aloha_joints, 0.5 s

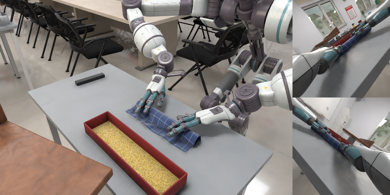R joints 129 43 -118 121 8 -51 98, 746 -33 747, 36 15 -92, 85 35 39, 36, tips 72 128 92, 37 178 119, 6 190 126. L joints -47 117 57 121 6 -34 91, 745 206 746, 36 -15 -92, -86 34 -39, 35, tips 72 -128 92, 37 -176 120, 6 -189 126. Torso joints 280. Base. Camera 1303 581 1363, -54 -64 -55, -76 65 -2
[-0.824, 2.044, 0.993, 2.109, 0.098, -0.590, 1.580, 0.29, 0.072, -0.128, 0.092, 0.037, -0.176, 0.120, 0.006, -0.189, 0.126, 2.247, 0.755, -2.060, 2.107, 0.140, -0.889, 1.702, 0.30, 0.072, 0.128, 0.092, 0.037, 0.178, 0.119, 0.006, 0.190, 0.126, 0.280, 0.000, 0.000, 0.000]

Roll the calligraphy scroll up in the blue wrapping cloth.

[-0.810, 2.035, 0.976, 2.135, 0.116, -0.605, 1.562, 0.27, 0.072, -0.128, 0.092, 0.038, -0.172, 0.125, 0.006, -0.189, 0.126, 2.264, 0.751, -2.078, 2.127, 0.165, -0.903, 1.699, 0.27, 0.072, 0.128, 0.092, 0.038, 0.171, 0.126, 0.006, 0.190, 0.125, 0.280, 0.000, 0.000, 0.000]
